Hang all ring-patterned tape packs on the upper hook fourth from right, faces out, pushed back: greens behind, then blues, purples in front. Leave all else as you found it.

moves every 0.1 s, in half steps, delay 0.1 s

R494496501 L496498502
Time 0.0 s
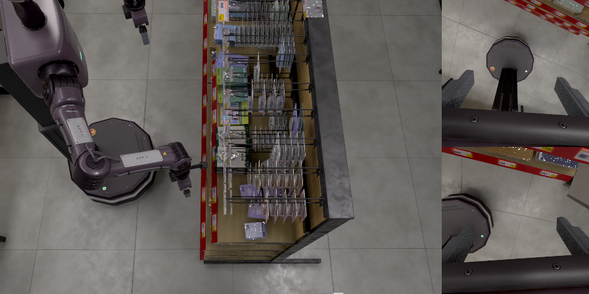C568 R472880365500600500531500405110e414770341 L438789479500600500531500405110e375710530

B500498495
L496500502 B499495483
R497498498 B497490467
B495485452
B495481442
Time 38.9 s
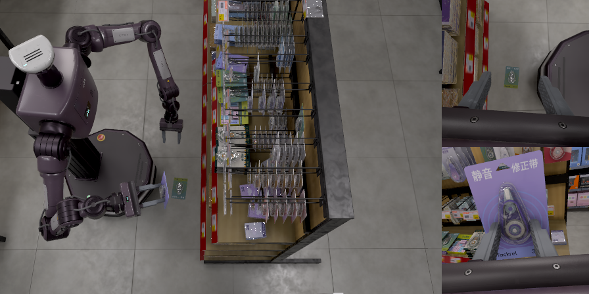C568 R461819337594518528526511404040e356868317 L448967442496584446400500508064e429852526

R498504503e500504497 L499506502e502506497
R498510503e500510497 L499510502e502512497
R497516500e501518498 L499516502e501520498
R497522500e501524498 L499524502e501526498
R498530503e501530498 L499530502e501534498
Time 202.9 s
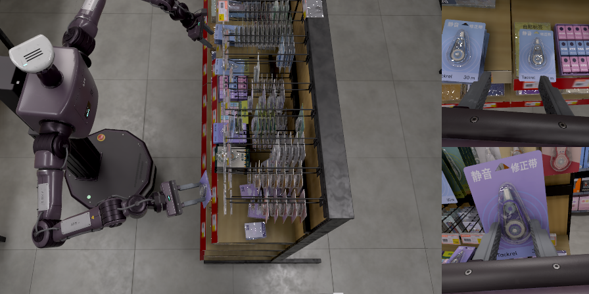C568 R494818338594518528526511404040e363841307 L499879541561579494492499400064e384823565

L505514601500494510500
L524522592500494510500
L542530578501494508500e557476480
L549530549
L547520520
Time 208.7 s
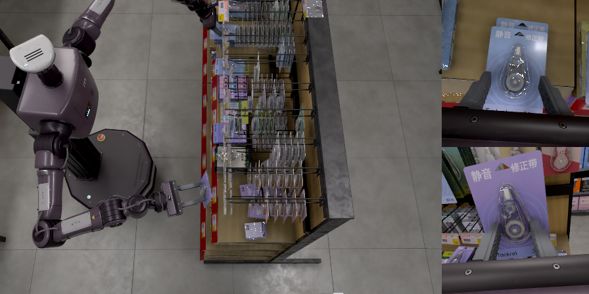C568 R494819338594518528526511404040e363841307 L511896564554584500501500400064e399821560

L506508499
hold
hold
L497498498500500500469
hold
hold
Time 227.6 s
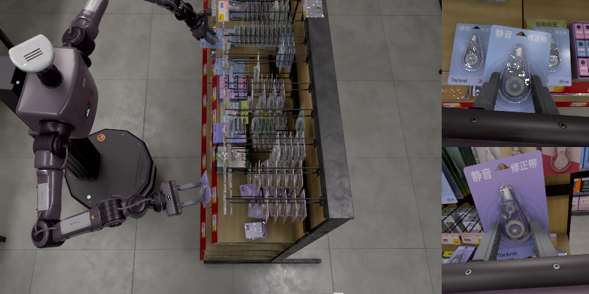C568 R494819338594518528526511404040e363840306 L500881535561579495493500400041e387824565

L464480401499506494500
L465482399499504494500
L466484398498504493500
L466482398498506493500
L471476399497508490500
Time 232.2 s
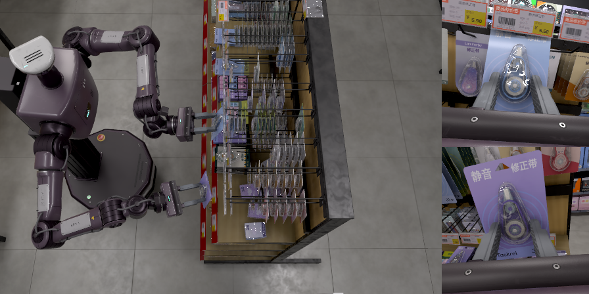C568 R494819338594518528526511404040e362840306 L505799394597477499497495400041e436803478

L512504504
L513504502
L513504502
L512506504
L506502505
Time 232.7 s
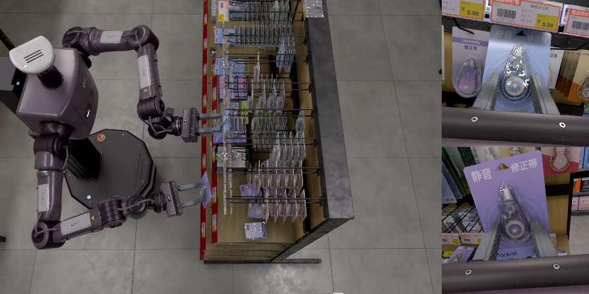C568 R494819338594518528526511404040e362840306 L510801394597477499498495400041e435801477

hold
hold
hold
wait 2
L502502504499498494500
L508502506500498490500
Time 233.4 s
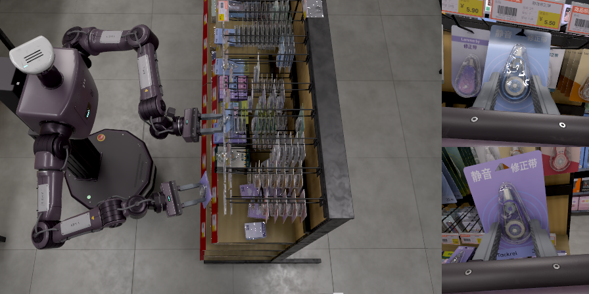C568 R494819338594518528526511404040e362840306 L510802394597476500498495400041e435801477

L508502506500498487500
L508502506500498487500
L509502504501498488500
L511502506500496490500
L515502506498496489500
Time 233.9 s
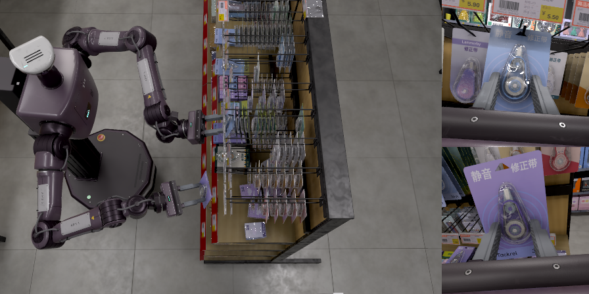C568 R494819338594518528526511404040e362840306 L514803394593464502500495400041e433799473

L518502506498498489500
L518500506498498489500
L517500508498496489523
hold
hold
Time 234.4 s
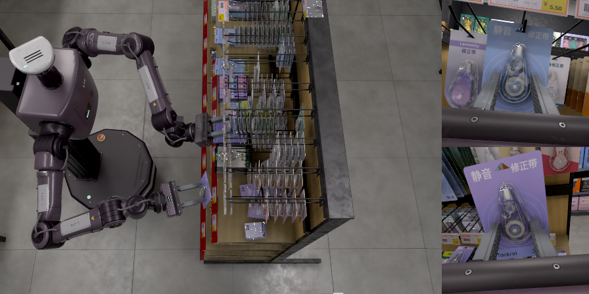C568 R494819338594518528526511404040e362840306 L518803394590456504501495400052e432799468

hold
hold
L497498500
L497494500e501504498
L493470500504500495500e501494506
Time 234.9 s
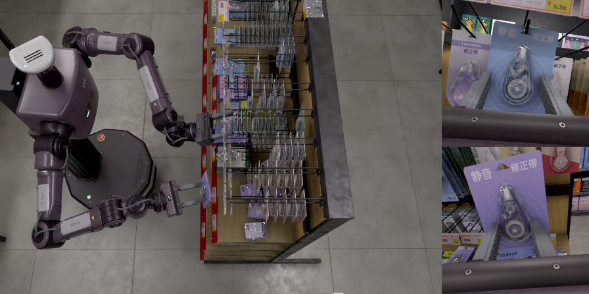C568 R494819338594518528526511404040e362840306 L518803394590456504502494400064e432800469

L492444501506500492500
L495434504506500492500
L505438504506502492500
L525460503
L542484504
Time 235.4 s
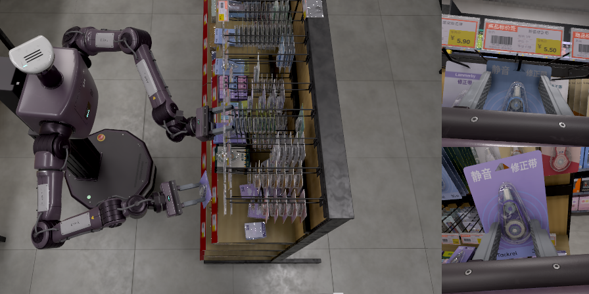C568 R494818338594518528526511404040e362840306 L520789394587450501501499400064e430794470

L549496504
L552498504
L552498504e507540470
L551498505e510548470
L547498507501500498500e505552469
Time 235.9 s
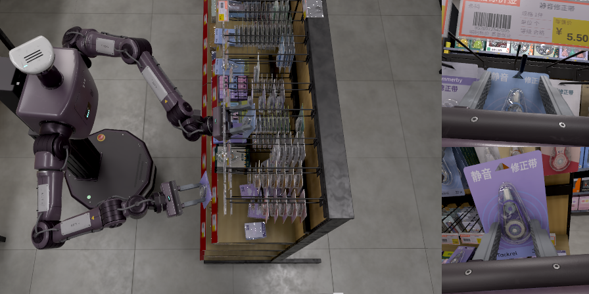C568 R494819338594518528526511404040e362840306 L536788394587450501501499400064e431801463

L534500505e503548472
L491508506e510514507
L445514504e511480538
L416514505
L406516505
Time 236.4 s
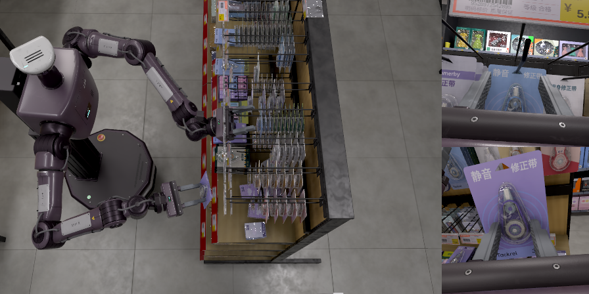C568 R494818338594518528526511404040e362840306 L530791394586450501501500400064e433801469

L408528509499502504500
L418538519502504511500
L441548543503506520500
L460556565504510528500
L468562573505512534500
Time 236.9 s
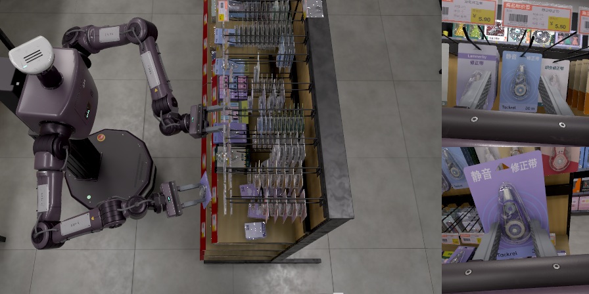C568 R494819338594518528526511404040e362840306 L511805404594466493494502400064e435797489

L468562571505514534500
L468564566505514534500e501550603
L467566565507514535500
L468566566507514535500
L471566573505512534500
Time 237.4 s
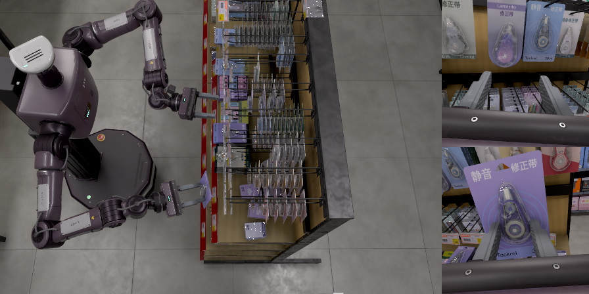C568 R494819338594518528526511404040e362840306 L503823422598499479479504402064e435814519

L472566579505510534500e472586579
L474566583507510535500e466570569
L475564584507508535500e462546564
Re504504501 L476564587505506534500e455526561
L479564589505504531500e448510563
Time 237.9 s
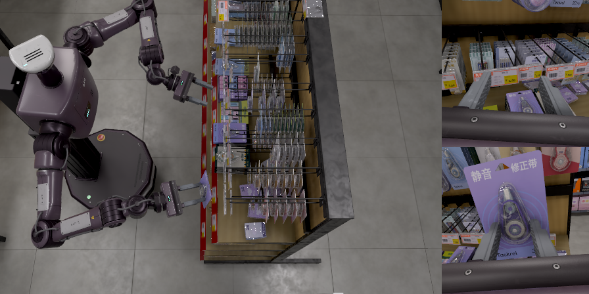C568 R494818338594518528526511404040e362840307 L497839442592528472471502404064e425830540

L484564592505500531500
L488560593506498529500
L492560594505496526500
L497556598505494524500
L500554600505492521500
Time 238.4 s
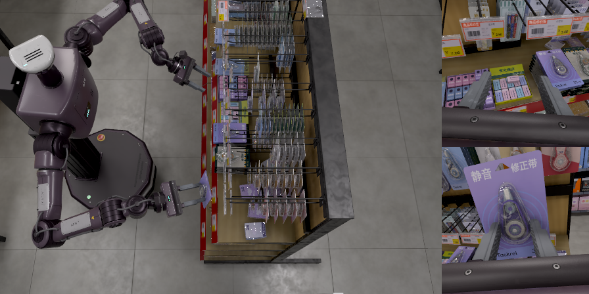C568 R494819338594518528526511404040e363841307 L495856468582552476473499404064e409831554

L503552600505490521500
L504550598506488519500
L505546601504490518500
L503544604504492518500
L503538604504492515500
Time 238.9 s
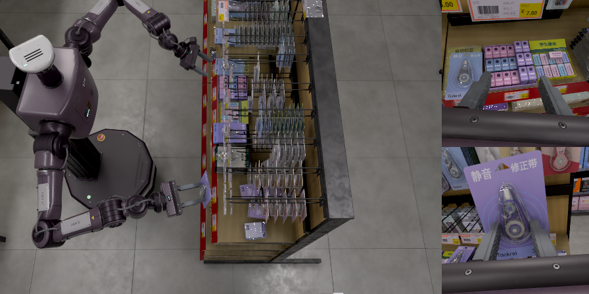C568 R494819338594518528526511404040e363841307 L496870496573567486482499402064e396831562

L502534601502492514500
L503532604503492512500
L501530606503492512500
L503528604502492511500
L505524604500494510500
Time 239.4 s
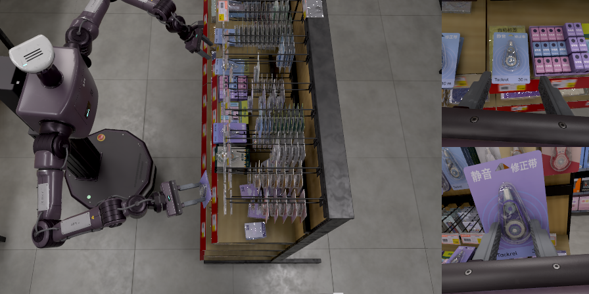C568 R494819338594518528526511404040e363841307 L498879524565575492489499401064e386830565

L503524604502494511500
L499522602502494511500
L498524603500494510500
L504528602501494508500
L521532593501494508500e536504492
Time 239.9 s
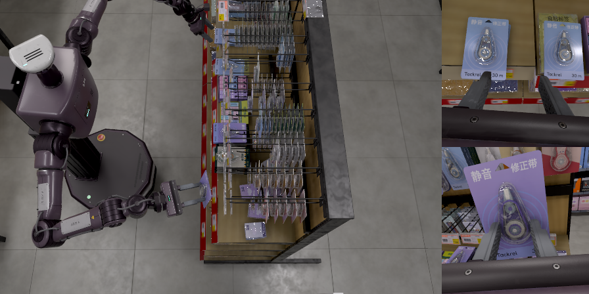C568 R494818338594518528526511404040e363841307 L499887553558582496494499400064e385830565

L541534573501496508500e559510481
L550530540502498504500e564512478
L546526512502498501500
L527510500
hold
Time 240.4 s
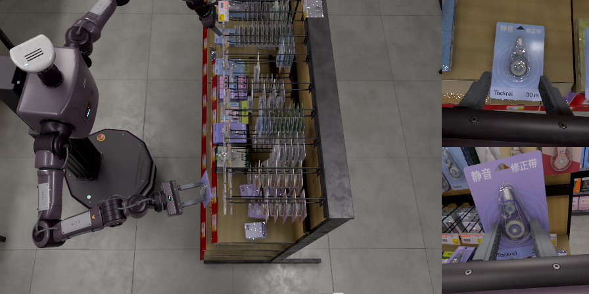C568 R494819338594518528526511404040e363841307 L510894564554584497496499400064e398832561

hold
hold
hold
hold
L500498497
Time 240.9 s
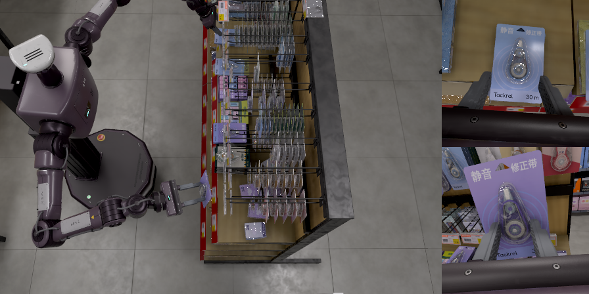C568 R494819339594518528526511404040e363841307 L510894564555584498497499400064e398832561

L499498494
L499498494
hold
hold
L500500500
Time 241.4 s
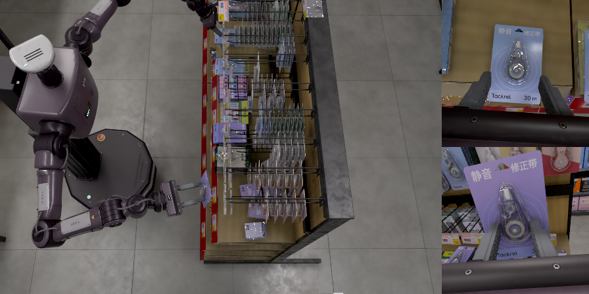C568 R494818338594518528526511404040e363841307 L511894563555584498497499400064e398832561

L511516498500496500500
L521532498500494500500
L524536498500494500500
L521530498
L514522498500498500500
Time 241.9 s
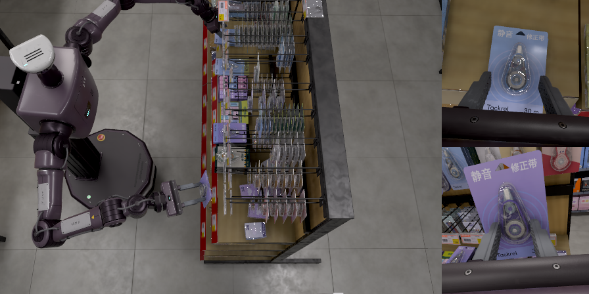C568 R494819338594518528526511404040e363841307 L516902562554584500500499400064e404835557

L511516498
hold
hold
L497498500
L497498500501500498469
hold
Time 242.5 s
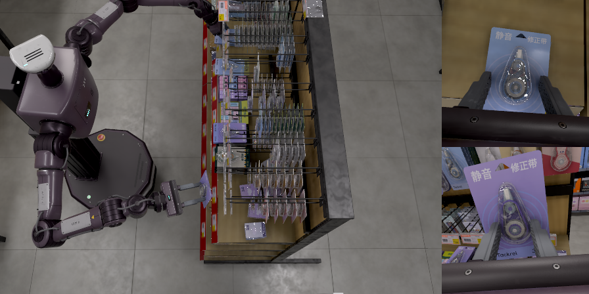C568 R494818339594518528526511404040e363841307 L518904562555584500501499400064e406836556

L498498499
hold
hold
hold
L496496499
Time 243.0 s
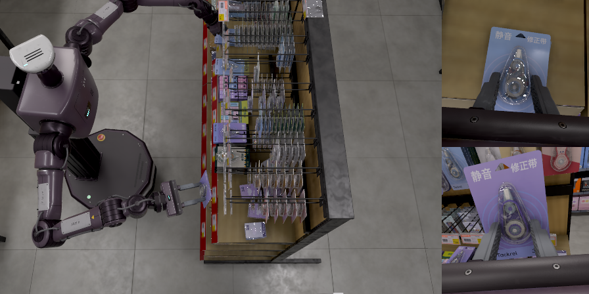C568 R494818338594518528526511404040e363841307 L518904562555584500501500400040e406836556

L483488500
L471480499
L464482498
L464490498
L476496499
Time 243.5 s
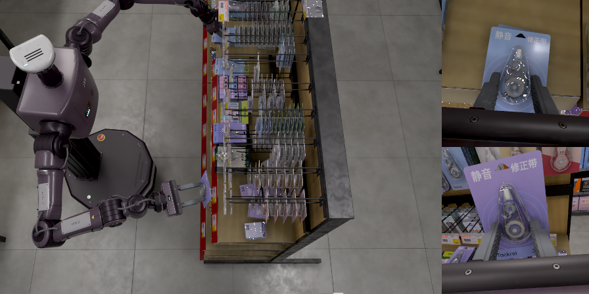C568 R494818339594518528526511404040e363841307 L511901562555583500501500400040e398834560

hold
hold
hold
hold
hold
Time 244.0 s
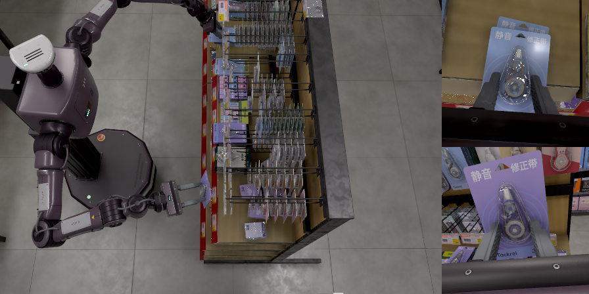C568 R494818338594518528526511404040e363841307 L510901562555584500501500400040e398834561

L496496499
L494496501
hold
hold
hold
L491474476501502498500
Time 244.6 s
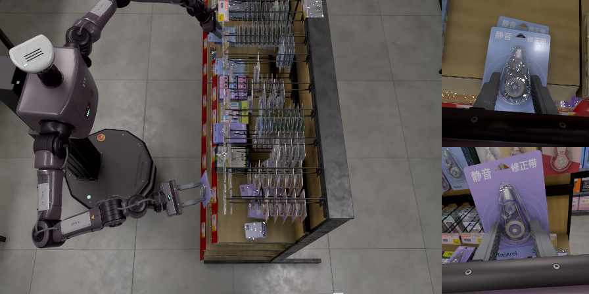C568 R494818339594518528526511404040e363841307 L510901562555584500501500400040e397834561

L483448450501506496500
L477434433499508494500
L473432423499508494500
L470438413499508494500
L467450411498506493500
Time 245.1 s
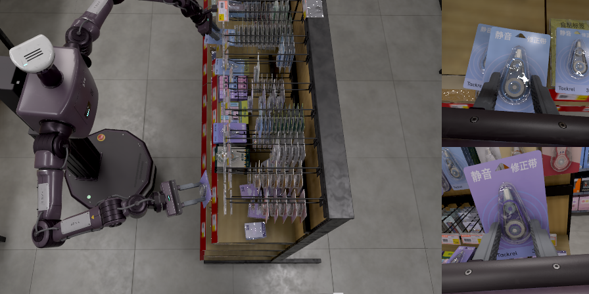C568 R494818339594518528526511404040e363841307 L505886546559581497495500400040e390831564

L465464407498506493500
L464474401499506494500
L462480400499506494500
L465482397499506494500e516498495
L464482398499506494500e523496492
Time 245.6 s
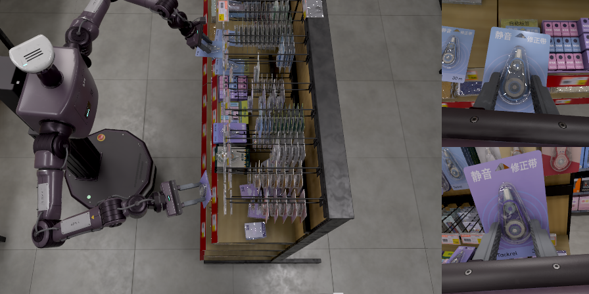C568 R494818338594518528526511404040e363841307 L495878519563577493490500400040e389830564

L464480401499506494500
L468476399497506490500
L475468399497508488500
L482462400496512485500
L490456400494514481500
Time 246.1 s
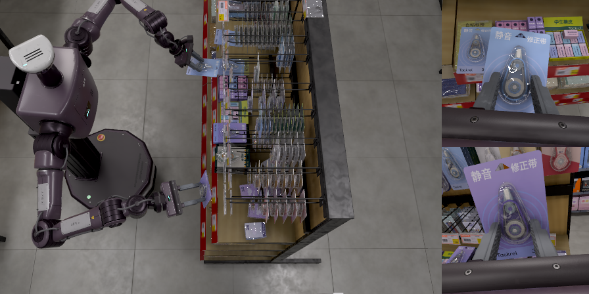C568 R494819338594518528526511404040e363841307 L487871491569571488483499401040e399830560

L494448401493514480500e547496477
L498440402492516477500
L501436401493516475500
L501438401493514475500
L502438400492510474500
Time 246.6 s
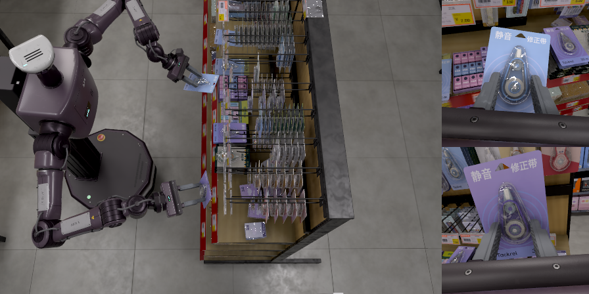C568 R494819338594518528526511404040e363841307 L486855460581552472468498405040e412830552

L503438402493506472500
L506438408491500471500e563494432
L508436412491496471500e564490428
L510434413493494470500e562492416
L512432414491490468500e559490407
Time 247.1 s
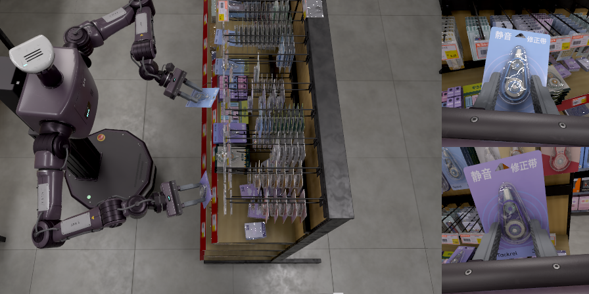C568 R494818338594518528526511404040e363841307 L489837434591527470468500405040e430828532

L514436418491484468500e551490394
L513438422491482468500
L511444428491480468500
L513446432490480470500
L513446432490480470500
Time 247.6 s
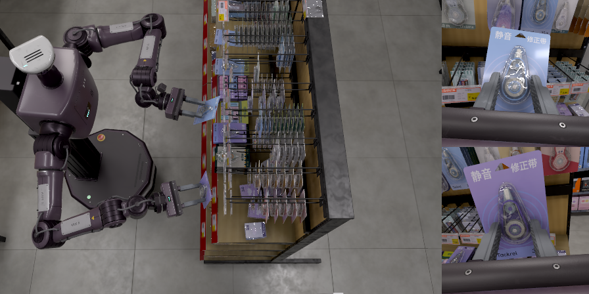C568 R494819338594518528526511404040e363841307 L494823414599500484484499401040e441823504

L513446432491482468500
L520438435493486475500
L527432443495490484500
L527438463497494490500
L525452483
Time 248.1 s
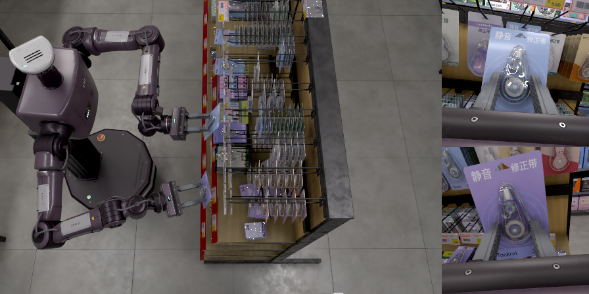C568 R494819338594518528526511404040e363840306 L500807396597477499498495400040e438809481

L515472496
hold
hold
L498498503
hold
